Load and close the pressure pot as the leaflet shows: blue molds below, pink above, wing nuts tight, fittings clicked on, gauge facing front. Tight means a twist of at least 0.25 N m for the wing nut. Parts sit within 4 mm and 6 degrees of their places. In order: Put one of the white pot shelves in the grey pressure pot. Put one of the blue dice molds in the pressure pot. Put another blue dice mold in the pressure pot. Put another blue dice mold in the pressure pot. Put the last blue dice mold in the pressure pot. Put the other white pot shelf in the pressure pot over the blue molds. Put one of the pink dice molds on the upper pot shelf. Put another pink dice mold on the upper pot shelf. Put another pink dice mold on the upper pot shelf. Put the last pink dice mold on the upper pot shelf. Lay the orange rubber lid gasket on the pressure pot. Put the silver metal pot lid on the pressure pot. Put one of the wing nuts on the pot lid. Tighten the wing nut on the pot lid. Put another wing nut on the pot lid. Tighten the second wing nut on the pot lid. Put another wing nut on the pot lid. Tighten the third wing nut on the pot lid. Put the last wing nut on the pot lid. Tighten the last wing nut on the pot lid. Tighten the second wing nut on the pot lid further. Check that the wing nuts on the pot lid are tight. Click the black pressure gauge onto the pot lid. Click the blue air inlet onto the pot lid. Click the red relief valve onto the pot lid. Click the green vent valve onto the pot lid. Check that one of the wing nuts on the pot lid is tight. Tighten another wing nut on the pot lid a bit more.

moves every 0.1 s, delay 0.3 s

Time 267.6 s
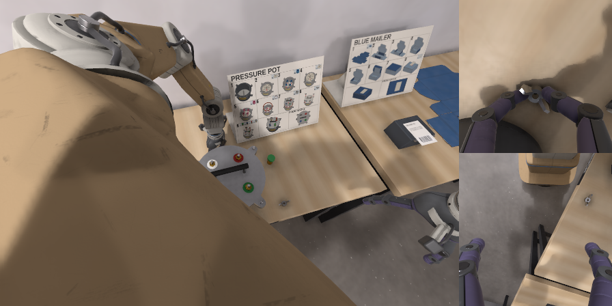C560 R596616269500600500443500582126t500426646i500574647e605534220 L491691360501600500563500578015t500516646i500484647e468570357 E555560

L499480500
L499482500
L499486499
L500492499
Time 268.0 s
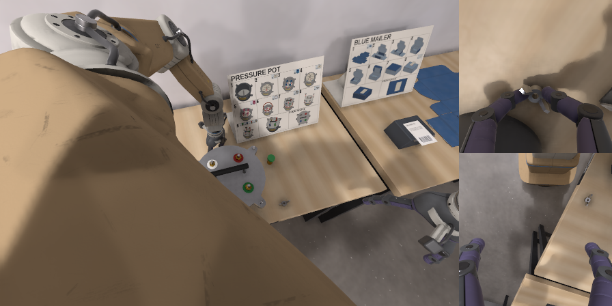C560 R596616269500600500443500582126t500426646i500574647e605534220 L491686361501600500563499578015t500516646i500484647e464565359 E555560

L500496499
hold
hold
L500492499
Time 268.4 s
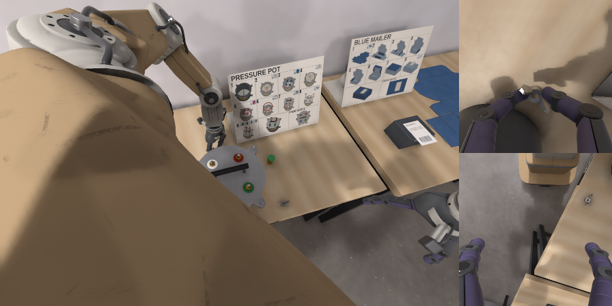C560 R596616269500600500443500582126t500426646i500574647e605534220 L490681361501600500563499578015t500516646i500484647e463562360 E555560

L500485499
L499477501500498500500
L499471502500496500500
L500464503500493501500i500510496e490478505
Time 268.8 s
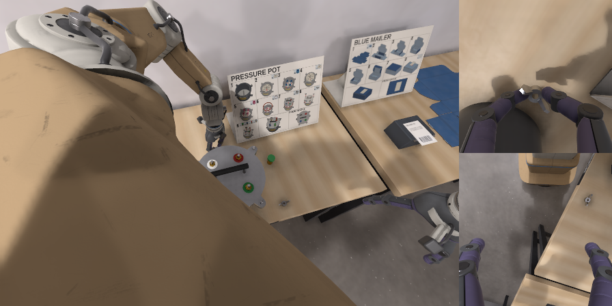C560 R596616269500600500443500582126t500426646i500574647e605534220 L491680361501600500563499578015t500516646i500484647e462562360 E555560

L501459504500489501500t500492497i500512495e489476505
L502462503500484500500t500491496i500513494e489480503
L503468500499482500500t500490496i500515494
L504477498499481501500t500489495i500516493
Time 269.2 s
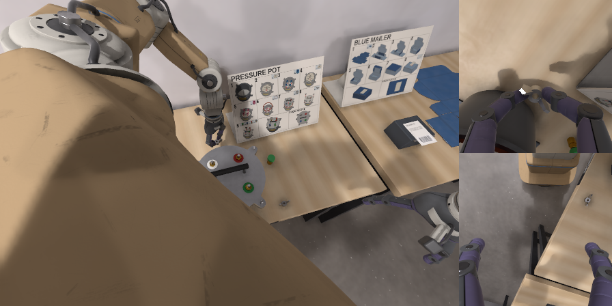C560 R596616269500600500443500582126t500426646i500574647e605534220 L491664363501600501554499584014t500516646i500485646e456551363 E555560

L505485497500481501500t500488495i500518492
L506489497500482500500
L505489497500482500500
L505488496500481500500t500492497i500512495
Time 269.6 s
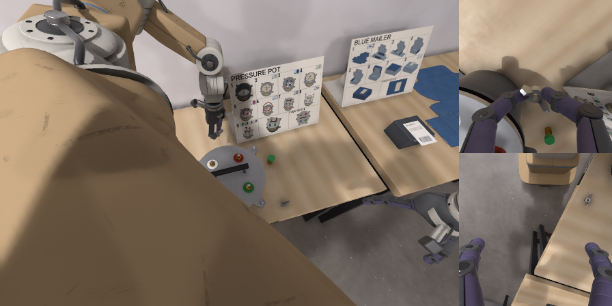C560 R596616269500600500443500582126t500426646i500574647e605534220 L493654363500600500529500596013t500515645i500485646e453547363 E555560

L505488496500482500500t500493497i500510496
L505488496500482500500t500495498i500508497
L505489496500482501500
L505489496500482500500
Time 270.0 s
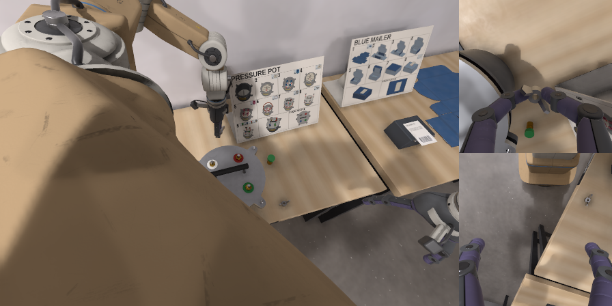C560 R596616269500600500443500582126t500426646i500574647e605534220 L495650362501600500502499600014t500515645i500485646e453546363 E555560

L505488496500482500500
L505488496500481500500
L506489496500482500500
L506490495500482500500t500493498i500510497
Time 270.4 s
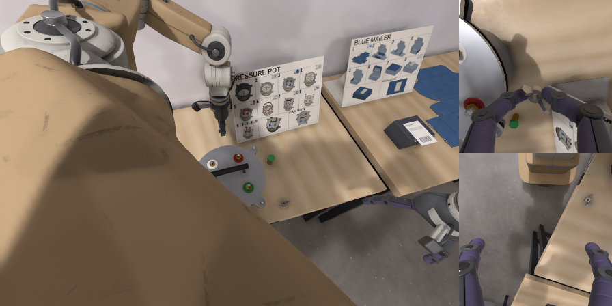C560 R596616269500600500443500582126t500426646i500574647e605534220 L497646361500600501475499597014t500515646i500485646e453545364 E555560

L507490495500482500500t500495498i500508497
L508493494500482500500t500494498i500509497
L510496492500482500500t500495498i500508497e513499502
L510497492500482500500t500493498i500510497
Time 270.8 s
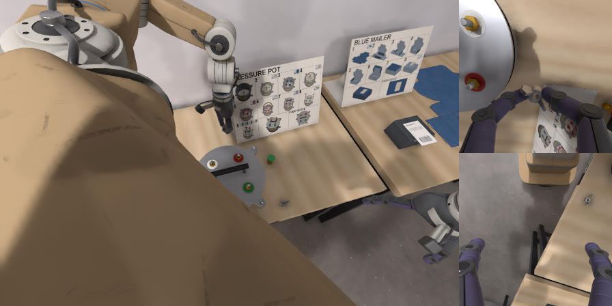C560 R596616269500600500443500582126t500426646i500574647e605534220 L500642360500600501449500586014t500515646i500485646e454544364 E555560

L511497492500482500500t500492497i500512496
L511498492500481500500t500493497i500510496
L511499492500482500500t500492497i500512495
L511499492500482500500t500491496i500514494
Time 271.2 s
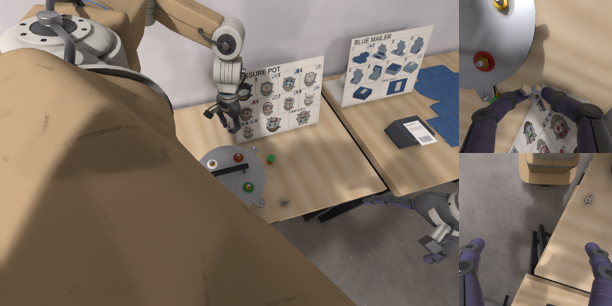C560 R596616269500600500443500582126t500426646i500574647e605534220 L504641357500600501427500569014t500515646i500485646e459544364 E555560

L511498492500481500500t500495498i500508497
L511498493500482500500t500494498i500509497
L511498493500482500500t500492497i500511496
L511498492500482500500t500493498i500510497
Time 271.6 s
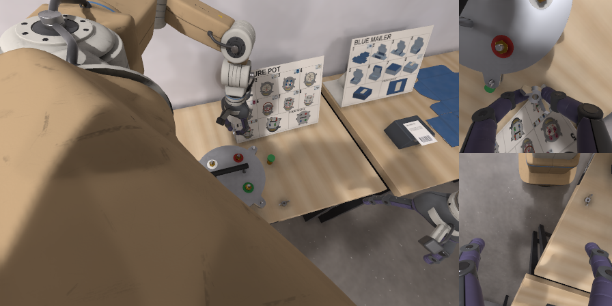C560 R596616269500600500443500582126t500426646i500574647e605534220 L509641355500600501411499546014t500515646i500485646e464546365 E555560

L511498492500482500500t500495498i500508497
L511498492501482500500t500494498i500509497
L511498492501482500500t500495498i500508497
L511498492500482499500e514500498
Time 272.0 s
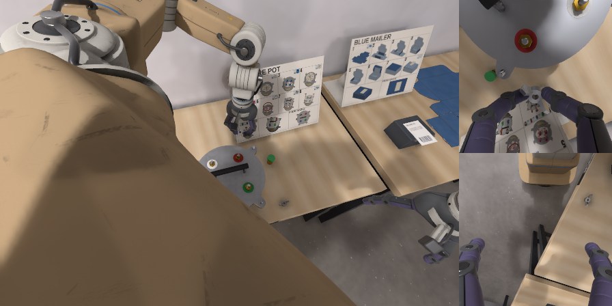C560 R596616269500600500443500582126t500426646i500574647e605534220 L514641352499600500402499520014t500515646i500485646e469547364 E555560

L511498492500481499500t500494498i500509497
L511498492500481500500t500495498i500508497
L511499492500482500500t500493497i500510496
L511498492500482500500t500492497i500512496
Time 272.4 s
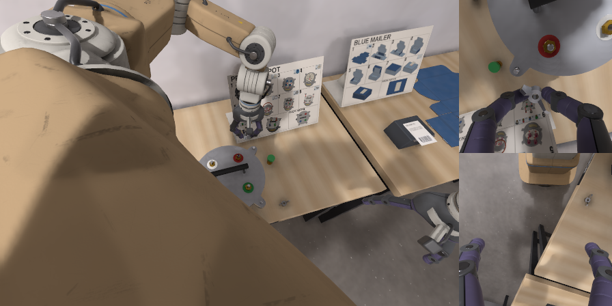C560 R596617270500600500443500582126t500426646i500574647e605534220 L519642349500600501400500492014t500515646i500485646e474548364 E555560

L511498492500482500500t500495498i500508497e515499498
L509499493501482500500e514496498
L507500494501482500500t500494498i500510497e511498498
L504501496500482499500i500509497
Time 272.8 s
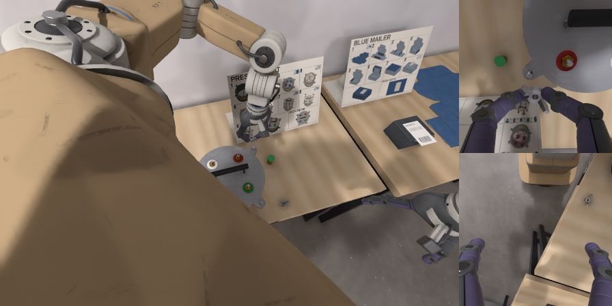C560 R596616270500600500443500582126t500426646i500574647e605534220 L524641346499600500406499465014t500515646i500485646e480549363 E555560

L501503498500481500500t500495498i500508497
L500504499500482500500
L500504499500483500500
L500502499500486499500
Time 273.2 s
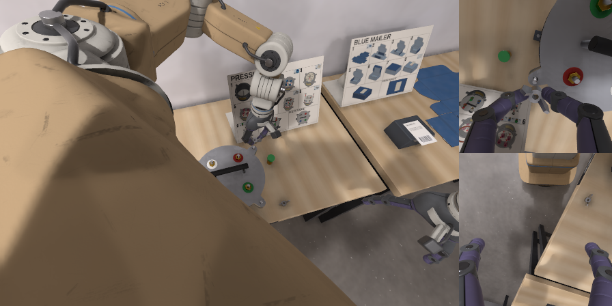C560 R596616270500600500443500582126t500426646i500574647e605534220 L526642345499600500417500444014t500515646i500485646e482549362 E555560

L500501498501489500500
L499501498501492500500
L500500498500494500500
L500499499
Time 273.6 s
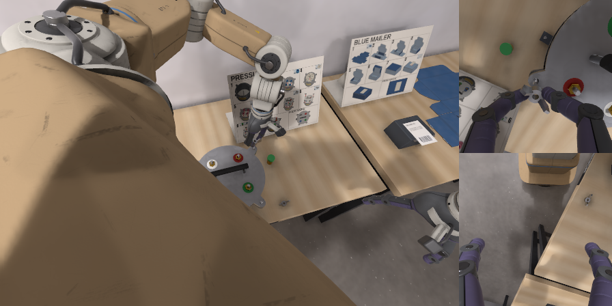C560 R596616270500600500443500582126t500426646i500574647e605534220 L526644345499600500434500425014t500516646i500485646e482551362 E555560

hold
hold
L499498498
hold
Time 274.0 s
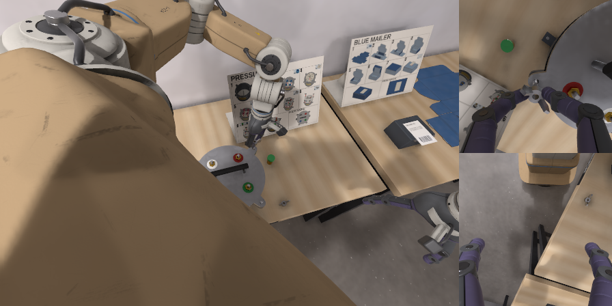C560 R596616270500600500443500582126t500426646i500574647e605534220 L526645346499600500438500422014t500516646i500485646e482552361 E555560

L500501498
L500505499
L500506499
L499506499
L499506498
L499505498501500499500
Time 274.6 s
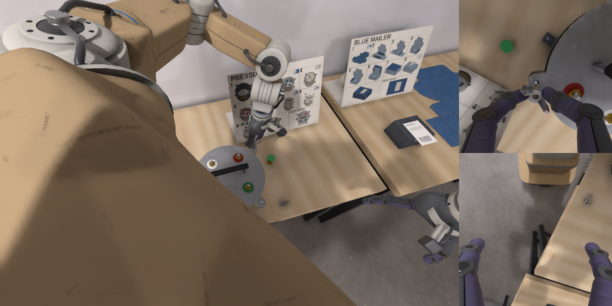C560 R596616270500600500443500582126t500426646i500574647e605534220 L526647346499600500438499422014t500516646i500485646e482553361 E555560

L499502499
hold
hold
hold
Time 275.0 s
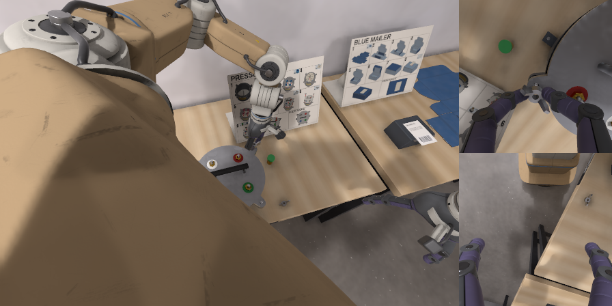C560 R596616270500600500443500582126t500426646i500574647e605534220 L526650346500600501438500422014t500516646i500485646e482554361 E555560

L500499498
L500500497
L500500497
L500500498
L499501498
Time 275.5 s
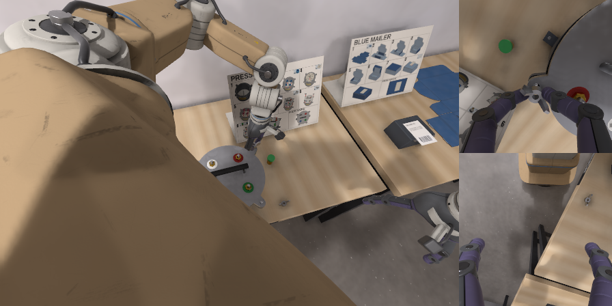C560 R596616270500600500443500582126t500426646i500574647e605534220 L526650345500600501438500422014t500516646i500485646e482555361 E555560

L499501498
hold
hold
hold
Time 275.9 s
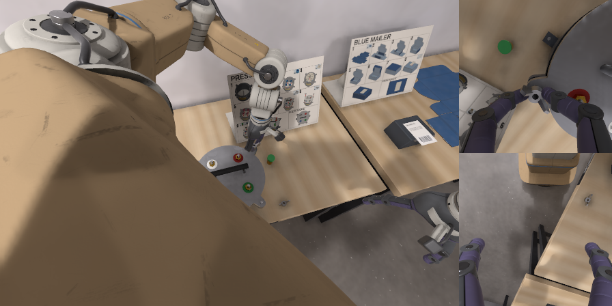C560 R596616270500600500443500582126t500426646i500574647e605534220 L526651345500600501438500422014t500515646i500485646e483555360 E555560

L499498499500509500500
L499499499500521500500
L499499499500533501500e506494500
L499498499500541501500t500494498i500509497e507492500
L499498499500545500500t500493497i500511496e505493500
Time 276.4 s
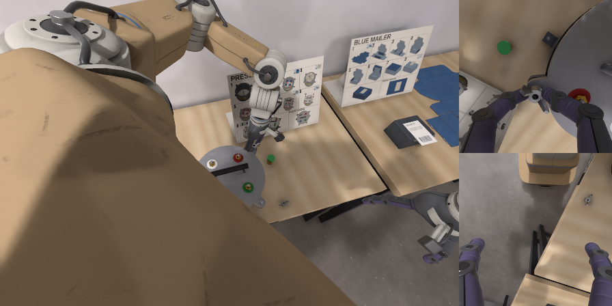C560 R596616269500600500443500582126t500426646i500574647e605534220 L526651345500600501430500428014t500515646i500485646e482555361 E555560

L498499499500547500500t500491497i500513495e504494500
L499498499500547500500t500490496i500515494e505494500
L499498499500546500500t500489496i500517493e506494500
L499498500500547500500t500489495i500519492
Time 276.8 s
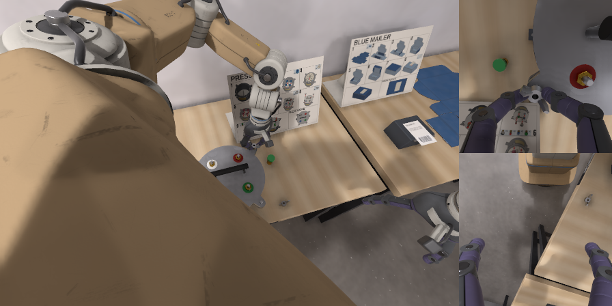C560 R596616270500600500443500582126t500426646i500574647e604534220 L526652345500600501402500481014t500515645i500485646e484552361 E555560

L499498500501547500500
L500498500501547500500
L500498499500545501500
L499499499500538500500
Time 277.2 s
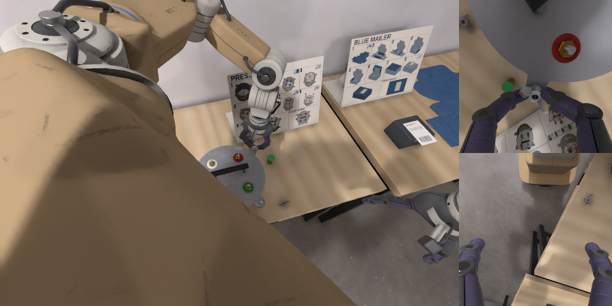C560 R596616270500600500443500582126t500426646i500574647e605534220 L526651346500600501413500549013t500514645i500485646e485549361 E555560

L500499500500527500500e505494499
L499498499501514500500
L500498499
hold
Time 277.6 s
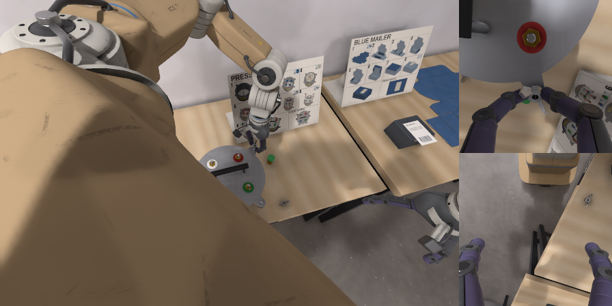C560 R596616270500600500443500582126t500426646i500574647e605534220 L526652346501600500456500590012t500514645i500485646e487547361 E555560

Lt500493498i500513495
Lt500491497i500516494
L500498499500500500500t500490496i500518492
L499497498t500488495
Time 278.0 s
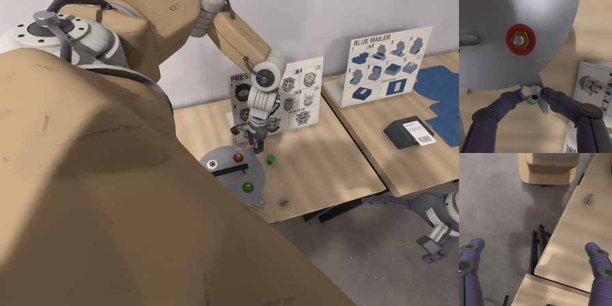C560 R596617270500600500443500582126t500426646i500574647e605534220 L526652346500600501463499593012t500514645i500485646e487547361 E555560

hold
Lt500491496i500515494
Lt500495498i500509497
Lt500496498i500507497
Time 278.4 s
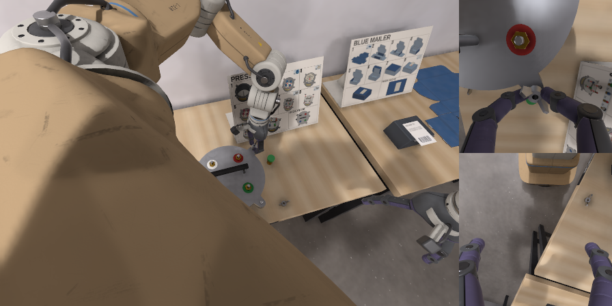C560 R596617270500600500443500582126t500426646i500574647e605534220 L526652346501600501463499593012t500514645i500485646e487547361 E555560

hold
L499499498
L498500498
hold
